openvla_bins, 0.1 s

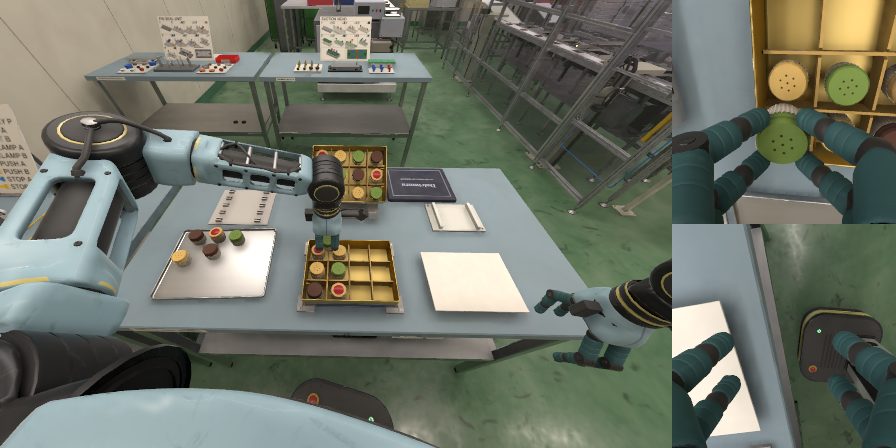R 425 205 422, 0 64 77, -17 76 -63, 70, tips 19 -43 131, 19 43 131, -19 43 131, -19 -43 131. L -21 39 593, -1 54 84, -2 84 -54, 17, tips 19 16 130, 19 -18 131, -19 -18 130, -19 17 130. Base. Head 15 50. Camera 1429, 0 -64 -77

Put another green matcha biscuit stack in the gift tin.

128 128 128 128 128 128 158 128 128 128 128 128 128 128 128 128 128 128 128 145 129 129 129 127 127 5 128 128 128 128 128 128 128 128 128 128 128 128 128 128 128 128 128
